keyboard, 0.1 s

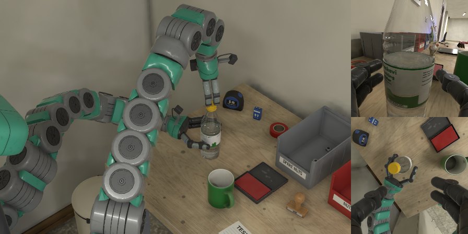R 78 1048 1321, 8 98 17, 16 15 -98, 66, tips 0 -42 145, 12 40 146, -12 40 146. L 92 1278 1380, 91 0 -41, -41 0 -91, 81, tips 0 49 146, 12 -48 147, -12 -48 147. Camera 1362, -1 65 76, 100 2 0

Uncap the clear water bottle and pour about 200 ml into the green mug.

L> d9 f1 s4 x4 thumb 0 -1 0
